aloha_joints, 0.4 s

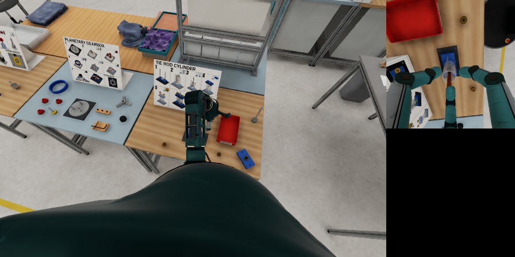R joints -13 21 95 -32 -90 -133, 530 41 1023, 0 -1 -100, -74 67 -1, 36, tips 0 -27 153, 22 13 152, -22 13 152. Torso joints 842. Base. Camera 95 14 1720, 48 11 -87, 21 -98 0
[-0.223, 0.367, 1.653, -0.559, -1.565, -2.317, 0.24, 0.000, -0.027, 0.153, 0.022, 0.013, 0.152, -0.022, 0.013, 0.152, 0.842, 0.000, 0.000, 0.000]

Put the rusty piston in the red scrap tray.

[-0.335, 0.452, 1.492, -0.588, -1.545, -2.213, 0.24, 0.000, -0.027, 0.153, 0.023, 0.013, 0.153, -0.023, 0.013, 0.152, 0.842, 0.000, 0.000, 0.000]
